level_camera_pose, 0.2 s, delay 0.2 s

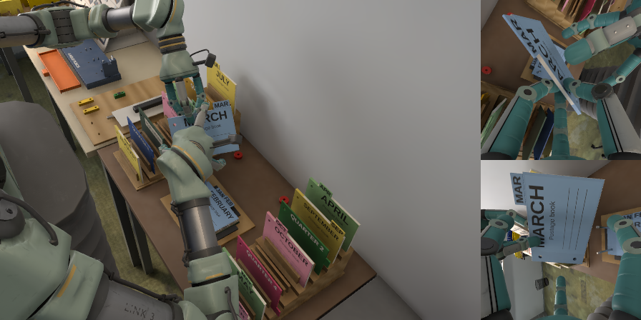R -64 624 643, 1 54 84, -21 82 -53, 138, tips 0 -77 147, 67 38 147, -67 38 147. L -83 609 704, 26 82 -51, 0 -53 -85, 0, tips 0 12 146, 5 -4 146, -5 -4 146. Base. Camera 870, 4 73 68, 100 -5 0
R484656411501554584479582447138t500500500i500500500m500500500 L479652426526582449500447415000t500500500i500500500m500500500 B500500500

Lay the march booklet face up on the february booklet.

R483658414501555583477581446138t500499499 L479652426526582449500447415029t500474483i471518473m528517473
